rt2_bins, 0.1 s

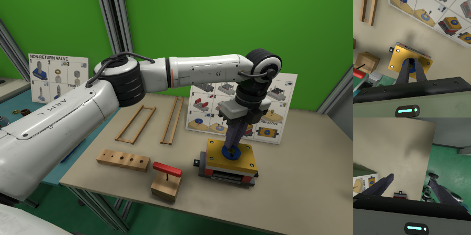R 481 -341 224, 0 0 -100, -99 -16 0, 128. L 510 -21 127, 0 0 -100, 68 -73 0, 18. Base. Camera 149 32 502, 71 29 -64, 38 -93 0

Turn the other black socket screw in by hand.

0 128 128 128 128 128 128 0 128 128 128 127 128 173 220 128 128 128
